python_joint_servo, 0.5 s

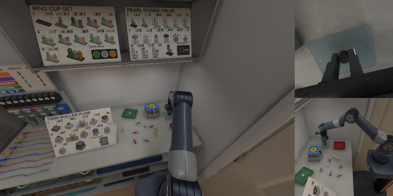R joints 21 69 48 0 63 -26, 634 -217 47, -1 0 -100, 10 -100 0, 21. Torso joints 586. Base. Camera 26 135 774, 77 -16 -62, -20 -98 0
arm.servo_j([0.361, 1.201, 0.840, -0.001, 1.108, -0.456])
arm.gripper.move(0.021)
torso.move(0.586)
base.move(0.000, 0.000, 0.000)

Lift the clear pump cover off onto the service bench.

arm.servo_j([0.360, 1.254, 0.829, -0.001, 1.066, -0.455])
arm.gripper.move(0.011)
